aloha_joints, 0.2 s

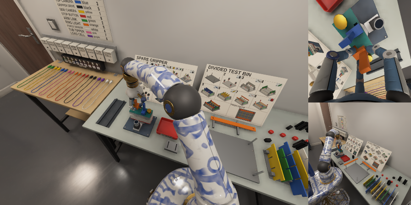R joints -43 43 12 64 -9 76 -61, 425 429 929, -2 -4 -100, -43 90 -3, 26, tips 0 -19 147, 24 13 147, -14 9 146. Torso joints 455. Base. Camera 14 177 1477, 63 22 -75, 33 -94 0
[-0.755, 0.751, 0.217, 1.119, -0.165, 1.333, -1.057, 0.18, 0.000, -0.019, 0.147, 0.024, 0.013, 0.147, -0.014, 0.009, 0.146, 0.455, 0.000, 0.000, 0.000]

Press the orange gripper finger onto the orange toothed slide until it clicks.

[-0.754, 0.754, 0.217, 1.130, -0.166, 1.318, -1.055, 0.08, 0.000, -0.012, 0.144, 0.021, 0.012, 0.146, -0.005, 0.001, 0.141, 0.455, 0.000, 0.000, 0.000]
